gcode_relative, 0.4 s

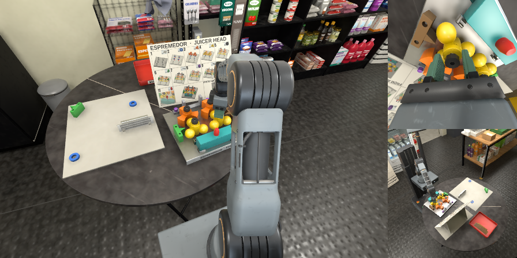R 520 -163 117, 0 0 -100, -82 57 0, 39. Base. Head -20 49. Camera 13 140 665, 62 -23 -75, -34 -94 0

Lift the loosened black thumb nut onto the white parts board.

G91 G1 X-0.3 Y0.8 Z-0.6 A-0.1 B-0.1 C-44.8 S39.0
